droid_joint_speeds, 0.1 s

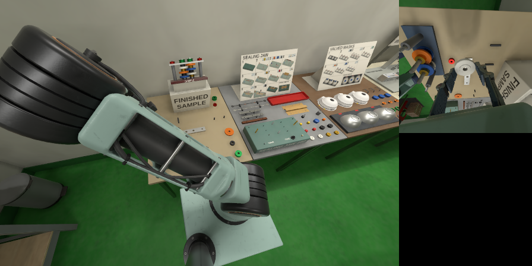R joints -70 42 -43 103 11 51 100, 444 212 137, 9 -33 -94, 96 28 -1, 55. Torso joints 380. Base. Camera -11 119 704, 54 -13 -83, -23 -97 0

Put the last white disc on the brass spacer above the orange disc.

[-0.59, -0.32, -0.28, 0.53, 0.03, 0.05, 0.77, 0.66, 0.000, 0.000, 0.000, 0.00]
